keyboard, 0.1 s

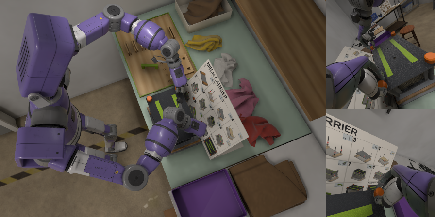R 96 1225 343, 0 100 1, 96 0 -27, 17, tips 15 30 124, 24 62 125, 6 62 125, -10 42 56. L 8 1223 568, -1 100 1, -42 -1 91, 17, tips 15 -29 124, 23 -59 125, 6 -62 125, -10 -42 56. Base. Camera 1414, -5 94 35, 100 5 0

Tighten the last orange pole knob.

R> e11 x15 L> e11 x15
